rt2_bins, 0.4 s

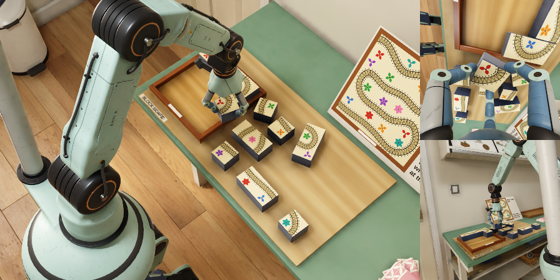R 414 55 122, 0 0 -100, 95 -30 0, 58, tips 0 -35 146, 33 19 146, -34 19 146. Base. Camera -105 -651 1345, 28 45 -85, 78 -62 -7

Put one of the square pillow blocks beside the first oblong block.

0 126 163 118 128 127 178 178 128 128 128 128 128 128 128 128 128 128 128 128
